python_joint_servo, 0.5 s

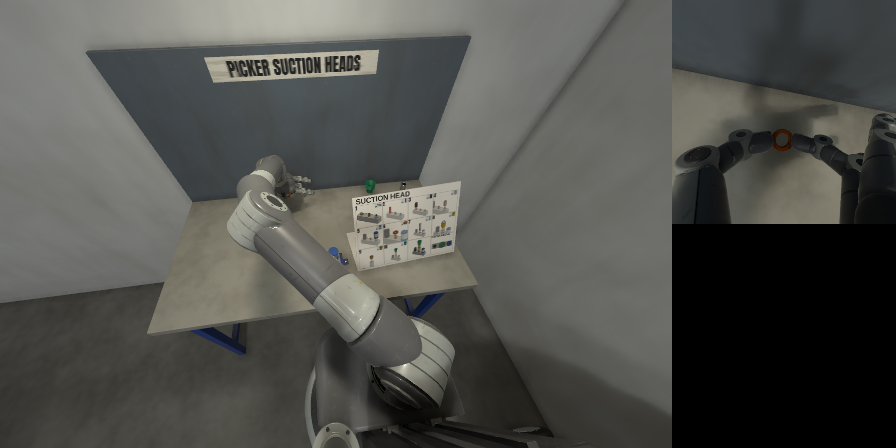R joints -50 67 -47 69 32 42 74, 812 281 75, 47 -5 -88, 13 -98 13, 21, tips 0 -25 158, 30 116 164, 0 19 160, -30 111 167. Torso joints 775. Base. Head -7 52. Camera 15 148 818, 62 -8 -78, -12 -99 0
arm.servo_j([-0.876, 1.168, -0.825, 1.200, 0.563, 0.729, 1.291])
arm.gripper.move(0.021)
arm.move_thumb(0.000, -0.025, 0.158)
arm.move_index(0.030, 0.116, 0.164)
arm.move_middle(0.000, 0.019, 0.160)
arm.move_ring(-0.030, 0.111, 0.167)
torso.move(0.775)
base.move(0.000, 0.000, 0.000)
head.move(-0.121, 0.899)

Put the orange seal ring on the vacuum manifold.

arm.servo_j([-0.766, 0.755, -0.536, 1.684, 0.604, 0.557, 0.627])
arm.gripper.move(0.006)
arm.move_thumb(0.000, -0.021, 0.156)
arm.move_index(0.030, 0.110, 0.169)
arm.move_middle(0.000, 0.013, 0.158)
arm.move_ring(-0.030, 0.102, 0.173)
